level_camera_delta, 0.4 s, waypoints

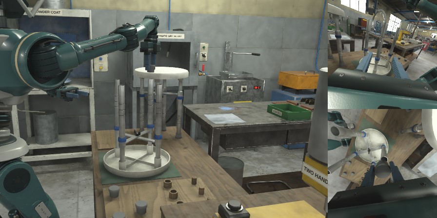R -62 157 1411, 0 100 -1, 50 1 87, 40. L -420 315 1483, 87 0 -50, -50 0 -87, 56. Base. Camera 607, 1 25 97, 100 -2 0

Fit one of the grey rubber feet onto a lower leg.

R500516509501500499490 L500500500 B500500500
